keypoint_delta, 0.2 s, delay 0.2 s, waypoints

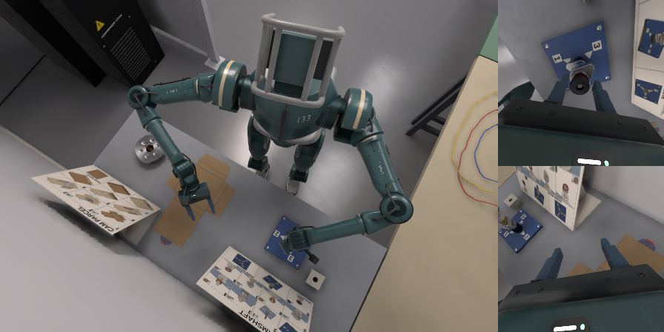R -241 1114 134, 22 71 -67, -95 -1 -33, 72. L 110 1166 28, -1 100 0, -88 -1 -48, 46. Base. Camera 1304, -5 96 28, 100 5 0

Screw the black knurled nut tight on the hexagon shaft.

R500500500500500500500500500 L500500500553501466447500534 B500500500
